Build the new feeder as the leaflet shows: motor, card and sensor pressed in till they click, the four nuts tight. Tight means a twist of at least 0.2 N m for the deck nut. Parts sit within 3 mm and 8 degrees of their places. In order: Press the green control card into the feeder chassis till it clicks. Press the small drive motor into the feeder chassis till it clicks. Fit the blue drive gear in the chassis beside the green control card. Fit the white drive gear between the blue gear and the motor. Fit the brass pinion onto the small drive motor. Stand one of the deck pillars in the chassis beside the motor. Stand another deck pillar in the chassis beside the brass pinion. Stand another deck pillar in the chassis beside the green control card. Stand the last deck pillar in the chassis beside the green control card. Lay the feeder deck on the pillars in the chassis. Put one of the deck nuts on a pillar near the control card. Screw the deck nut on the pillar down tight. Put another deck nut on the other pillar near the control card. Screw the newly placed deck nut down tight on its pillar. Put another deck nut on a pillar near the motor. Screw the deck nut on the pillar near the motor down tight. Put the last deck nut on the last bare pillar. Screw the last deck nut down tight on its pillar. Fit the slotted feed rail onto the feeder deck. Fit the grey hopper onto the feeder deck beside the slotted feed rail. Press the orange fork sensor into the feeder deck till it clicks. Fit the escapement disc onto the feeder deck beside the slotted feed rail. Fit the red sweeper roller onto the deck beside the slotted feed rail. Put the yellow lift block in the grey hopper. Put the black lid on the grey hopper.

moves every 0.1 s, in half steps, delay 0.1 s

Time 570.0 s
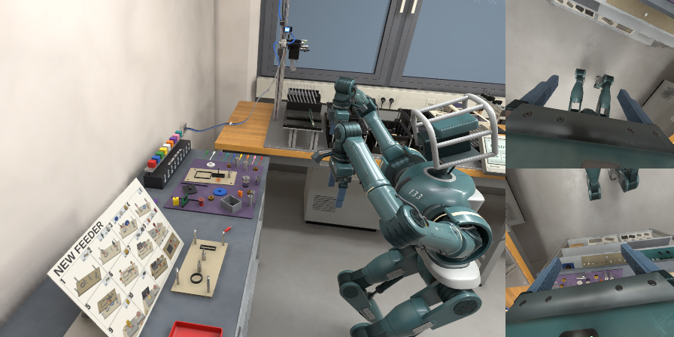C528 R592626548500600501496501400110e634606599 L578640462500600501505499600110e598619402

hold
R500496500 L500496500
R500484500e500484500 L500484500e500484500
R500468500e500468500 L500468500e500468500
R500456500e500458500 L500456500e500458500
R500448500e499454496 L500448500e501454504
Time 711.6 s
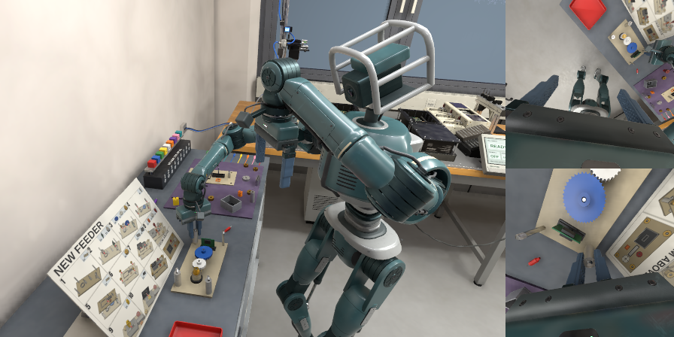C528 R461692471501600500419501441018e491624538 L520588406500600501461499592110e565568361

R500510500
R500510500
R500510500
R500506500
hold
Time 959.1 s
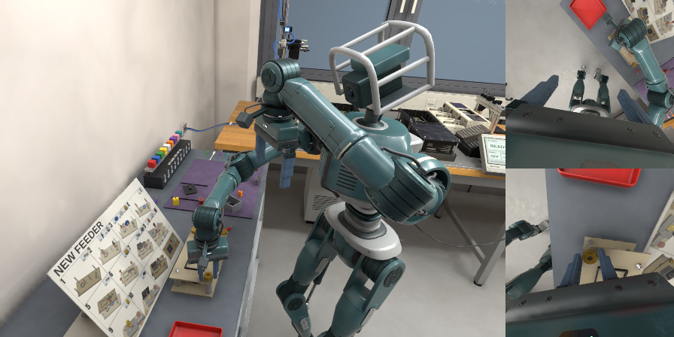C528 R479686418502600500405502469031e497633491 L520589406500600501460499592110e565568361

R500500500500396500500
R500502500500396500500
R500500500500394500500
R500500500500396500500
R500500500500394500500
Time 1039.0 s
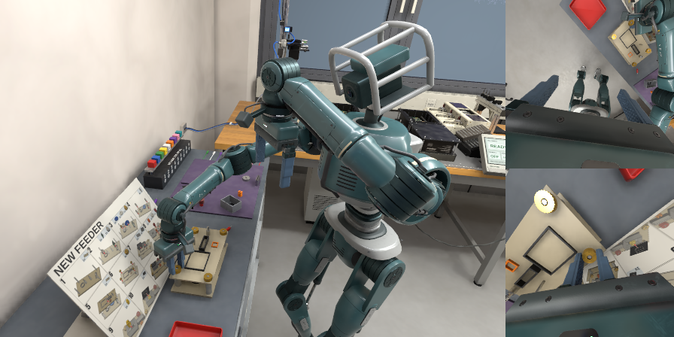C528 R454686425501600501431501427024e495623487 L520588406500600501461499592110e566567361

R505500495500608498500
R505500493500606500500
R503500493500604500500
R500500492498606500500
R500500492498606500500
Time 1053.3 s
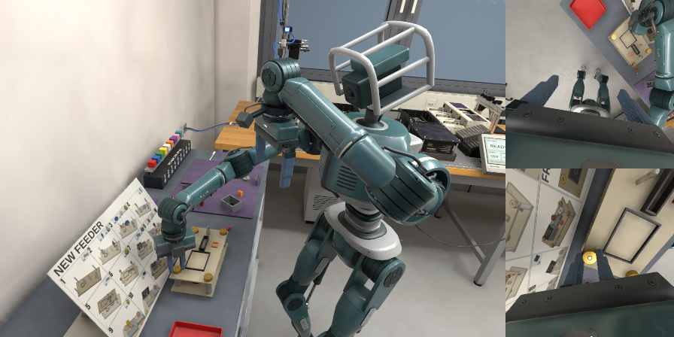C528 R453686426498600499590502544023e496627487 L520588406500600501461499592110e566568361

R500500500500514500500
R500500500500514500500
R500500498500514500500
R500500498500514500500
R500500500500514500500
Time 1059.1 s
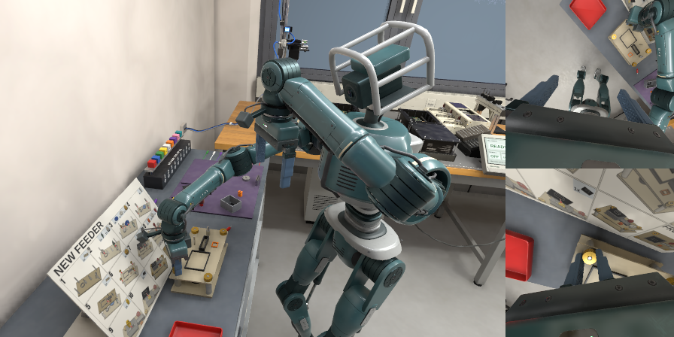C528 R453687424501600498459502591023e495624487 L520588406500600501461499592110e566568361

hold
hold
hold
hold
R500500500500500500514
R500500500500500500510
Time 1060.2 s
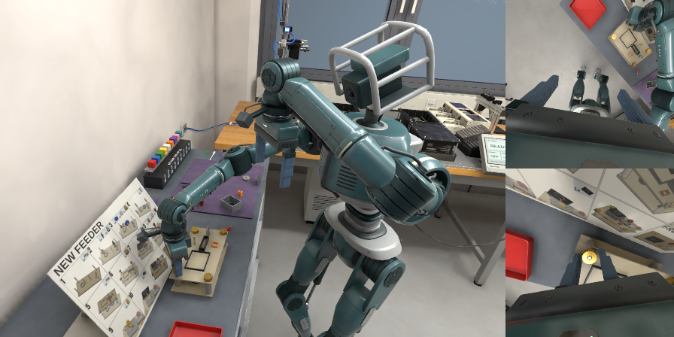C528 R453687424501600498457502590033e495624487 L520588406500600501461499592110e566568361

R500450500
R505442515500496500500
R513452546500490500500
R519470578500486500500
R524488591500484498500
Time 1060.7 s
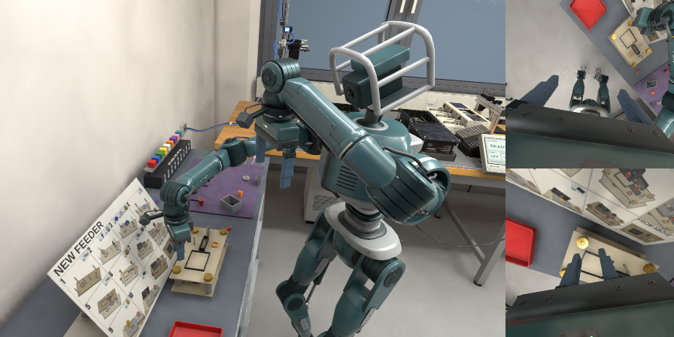C528 R454675429500600498454502589033e491620496 L520589406500600501461499592110e566568361

R527498597502484498500
R529502594502482498500
R529502596502482498500
R529502594500482498500
R529504596500482498494
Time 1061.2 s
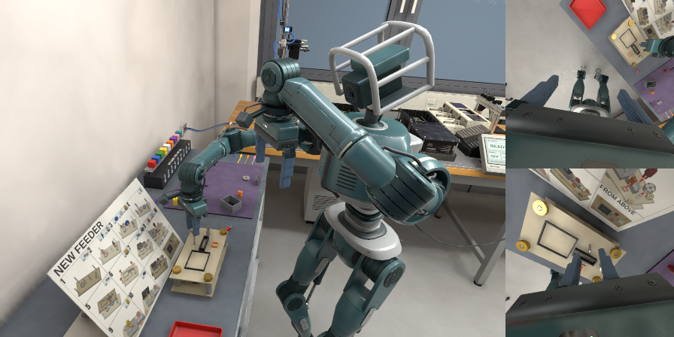C528 R462673456501600498439502580033e488623525 L520588406500600501461499592110e566568361

R529504594500482500500
R528504592502484500500
R529504594502484498500
R529506594500484498500
R528508592500484500500
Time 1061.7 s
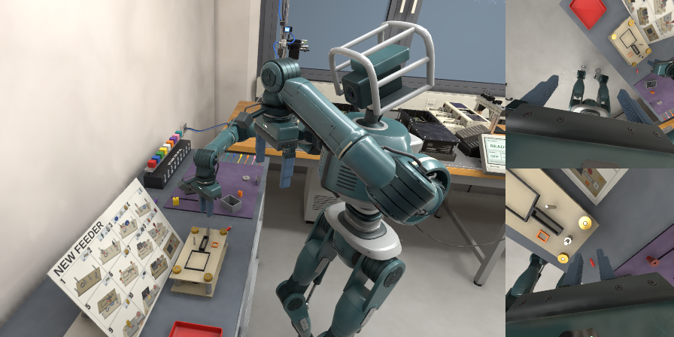C528 R470674481501600498428502569027e495622551 L520588406500600501461499592110e566568361

R531510594502484500500
R532510592502484498500
R532510592500484498500
R532512592500484500500
R532512592500486500500
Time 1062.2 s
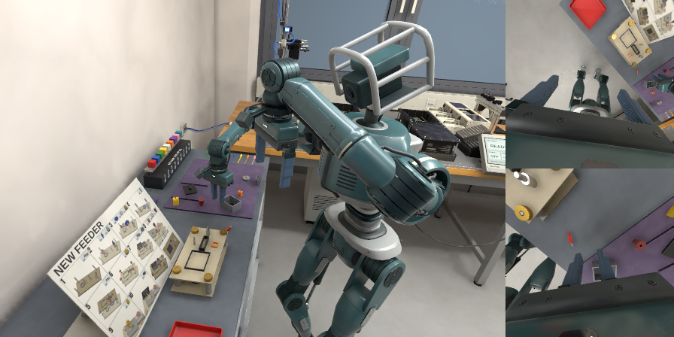C528 R478677506501600498418502557027e509616573 L520588406500600501461499592110e566568361

R534512593500486500500
R536512591500486500500
R536512589502486498500
R538514588502486498500
R537514586500486500500
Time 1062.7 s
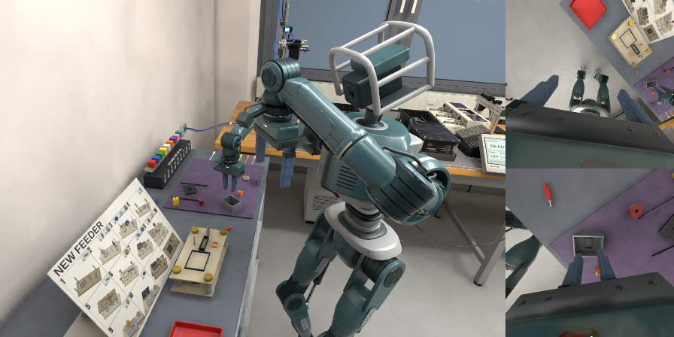C528 R488680531501600499411502546027e528603589 L520588406500600501461499592110e566568361

R540512588500488500500
R544510587500488500500
R547508585500488500500e569452509
R549508584500488500500
R551506584500490500500
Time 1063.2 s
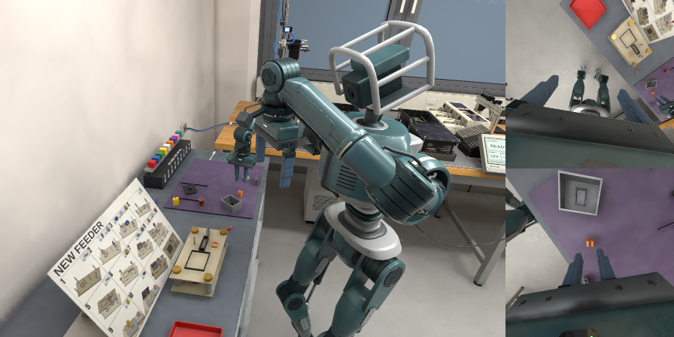C528 R500683554501600499406502535027e548588594 L520588406500600501461499592110e566567361

R553508581500490500500
R553506575500490500500
R550504570502492500500e549472492
R545504563502494500500
R536510548500494500500
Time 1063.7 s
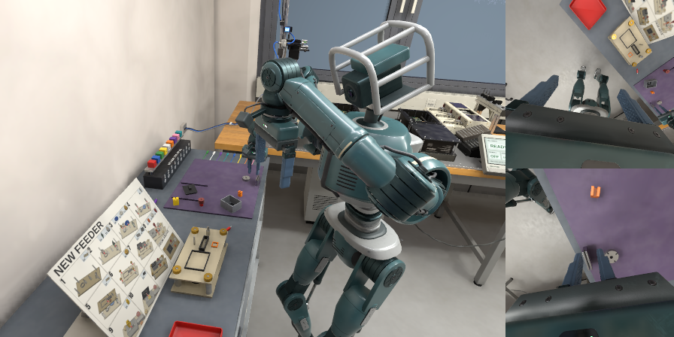C528 R514685575501600499404501527027e563577592 L520588406500600501461499592110e566567361

R525518534
R514522520
R506520509
R502514502
R500508500
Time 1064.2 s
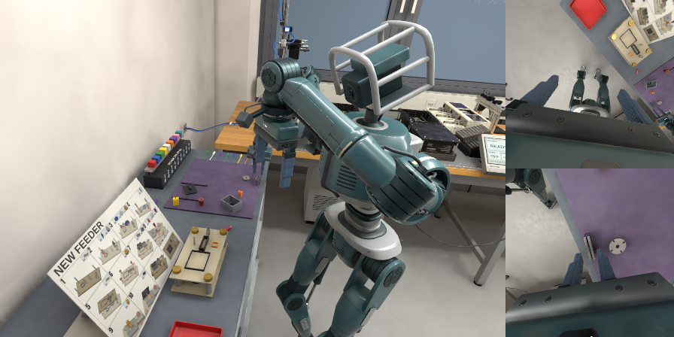C528 R519689581501600499403501524027e566576592 L520588406500600501461499592110e566567361

hold
hold
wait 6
R500504500
R500508500
R500514500
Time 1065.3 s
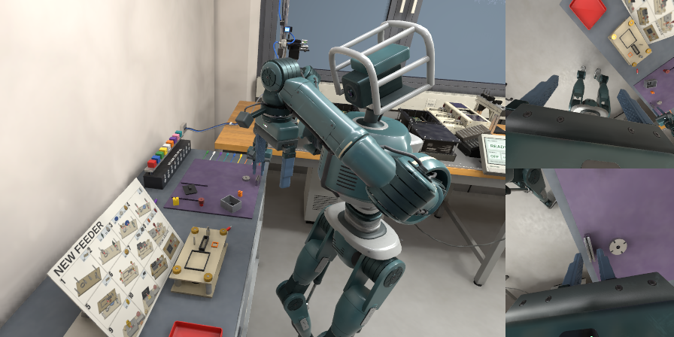C528 R519690581501600499403501524027e565577592 L520588406500600501461499592110e566567361

R500518498
R500522498
R500522500
R500520502500498500500
R500516500
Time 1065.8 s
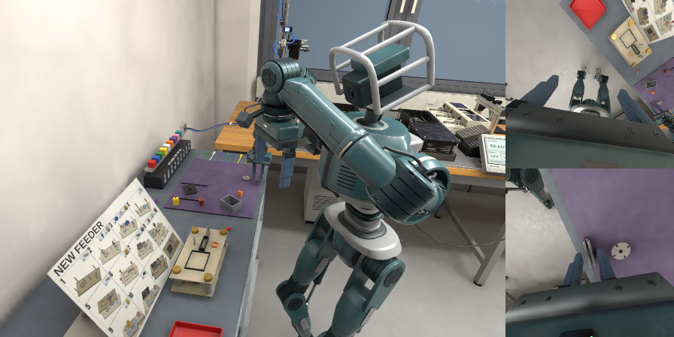C528 R519695581501600499403501524027e561579593 L520588406500600501461499592110e566567361

R500512500
R500508500
hold
R500502500
hold
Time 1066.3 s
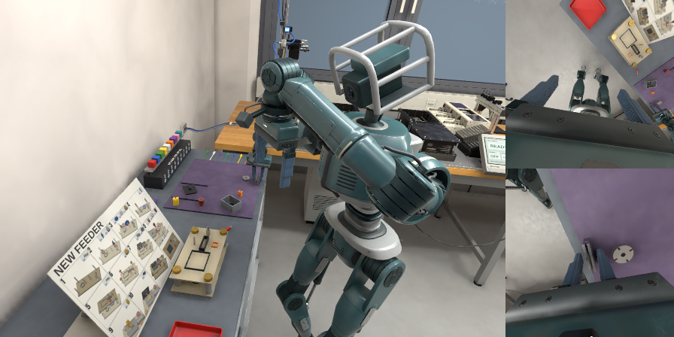C528 R519698581501600499403501524027e559581594 L520588406500600501461499592110e566567361

hold
R500500500500500500473
hold
hold
hold
hold
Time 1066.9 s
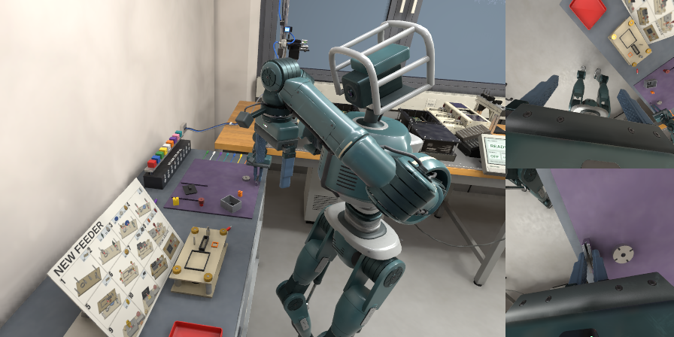C528 R519698581501600499403501524012e559581594 L520588406500600501461499592110e566567361

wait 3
R500490500
R500476500e522490498
R499456496e533482493
R493444485
R476450462
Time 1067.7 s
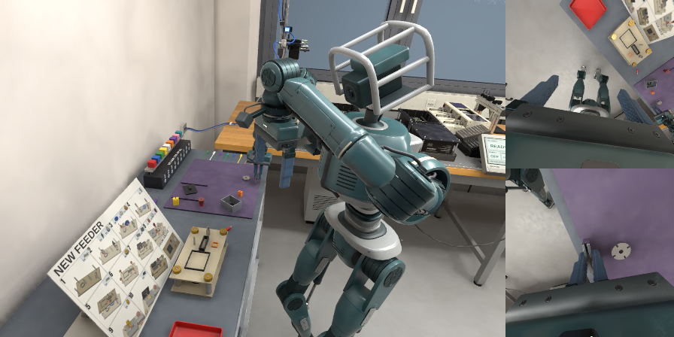C528 R518693580501600499403501524012e563579593 L520589406500600501460499592110e566568361

R459466437
R450480422500498498500
R450486422
R450488422500498500500e451540508
R448488421500498502500e446546506
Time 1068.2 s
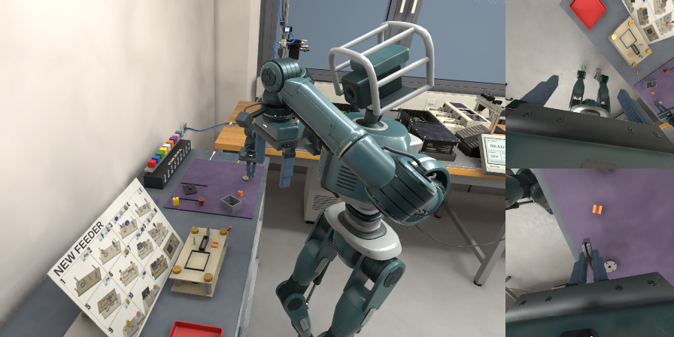C528 R510685567502600499403502523012e557580593 L520588406500600501461499592110e566568361

R449486418500496502500e441548501
R453486415
R457486415498498500500
R461486416498498500500
R463486414
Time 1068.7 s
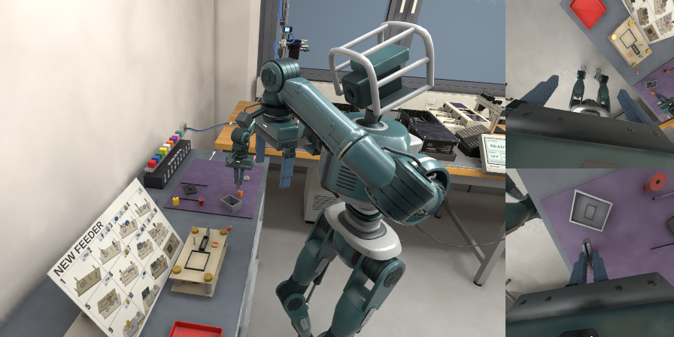C528 R495681542502600500402502521012e541593593 L520589406500600501461499592110e566568361

R463486414500498500500
R465486415500498500500
R467484413500496500500
R467484413
R468484410
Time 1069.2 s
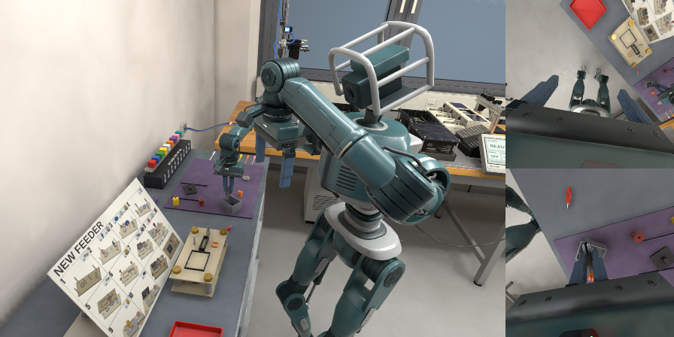C528 R486677519502600499402502518012e521608584 L520588406500600501461499592110e566568361

R470486410500498502500e432536434
R470486410498496502500e435528429
R470488410
R474488409500498500500
R478488410
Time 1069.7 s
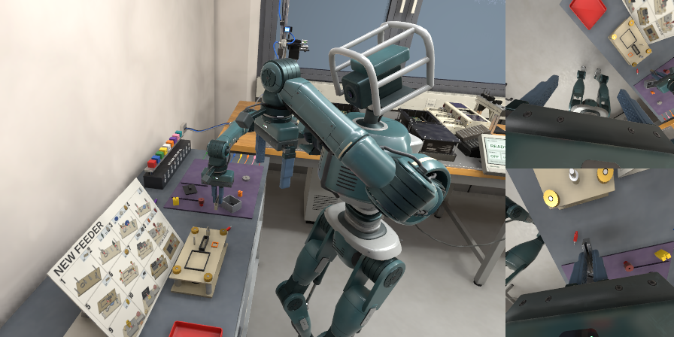C528 R477674495501600499401502516012e503619566 L520589406500600501460499592110e566568361

R482492410
R486496405
R486498407498498500500
R489500414
R491500424
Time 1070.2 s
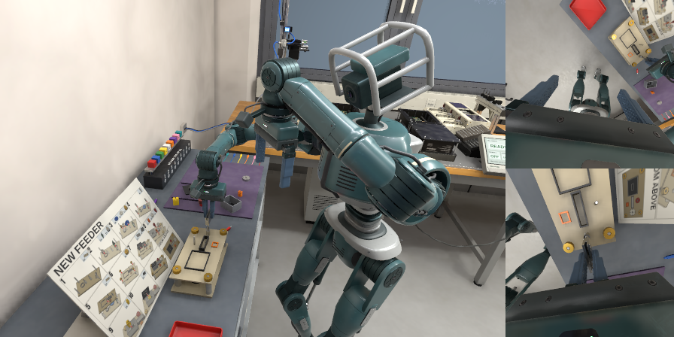C528 R472672470502600500401502515012e492623543 L520588406500600501461499592110e566568361

R494504438
R495508454
R496514470
R499516484
R500514492
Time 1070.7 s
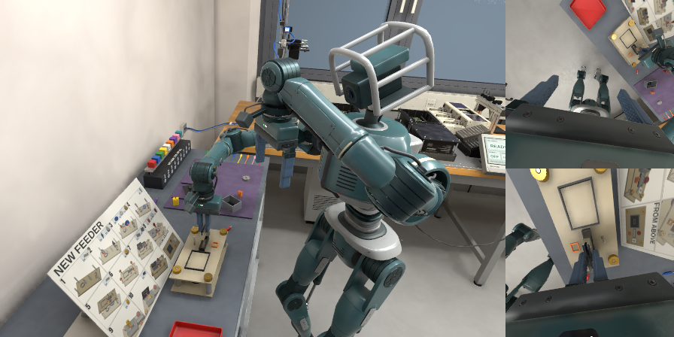C528 R471674455502600499401502515012e489625529 L520588406500600501461499592110e566568361

R500508498
R500504500
hold
hold
hold
